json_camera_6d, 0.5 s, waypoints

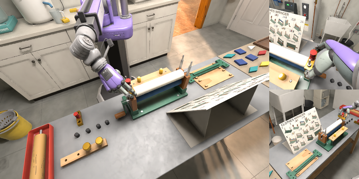R -27 -10 521, 50 38 78, 44 67 -61, 79, tips 15 0 122, 23 95 122, 6 93 123, -8 28 64, -17 31 57. Base. Camera 586, -7 -65 -76
{"arm": {"position": [-0.027, -0.010, 0.521], "rotation": [0.746, -0.644, -0.172, 0.435, 0.666, -0.606], "gripper": 0.079, "thumb": [0.015, 0.000, 0.122], "index": [0.023, 0.095, 0.122], "middle": [0.006, 0.093, 0.123], "ring": [-0.008, 0.028, 0.064], "little": [-0.017, 0.031, 0.057]}, "base": [0.000, 0.000, 0.000]}

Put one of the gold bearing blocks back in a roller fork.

{"arm": {"position": [-0.027, 0.004, 0.539], "rotation": [0.747, -0.642, -0.172, 0.433, 0.667, -0.607], "gripper": 0.064, "thumb": [0.016, 0.032, 0.119], "index": [0.023, 0.081, 0.124], "middle": [0.006, 0.076, 0.122], "ring": [-0.008, 0.028, 0.063], "little": [-0.017, 0.031, 0.057]}, "base": [0.000, 0.000, 0.000]}
